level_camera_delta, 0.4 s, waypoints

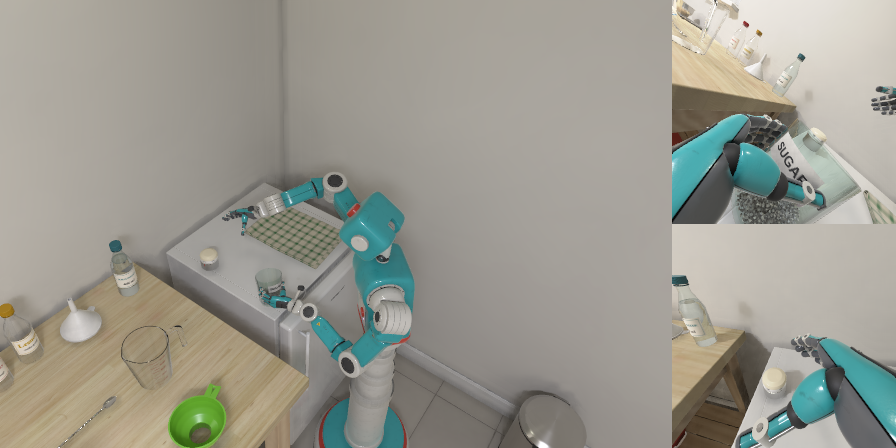R -277 1109 1230, -55 64 -54, -70 0 71, 63, tips 10 -19 75, 14 82 75, 3 82 76, -8 82 73, -19 79 59. L -143 1233 1090, -43 0 90, 90 0 43, 63, tips 10 9 81, 14 -63 82, 2 -66 84, -9 -65 81, -18 -63 70. Camera 1322, 4 66 75, 100 -5 0

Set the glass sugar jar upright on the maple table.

R500500500500500500500t500499500i500500500m500500500r500500500 L500500500500500500486t501483503i500515500m501509500r500504501l500500500
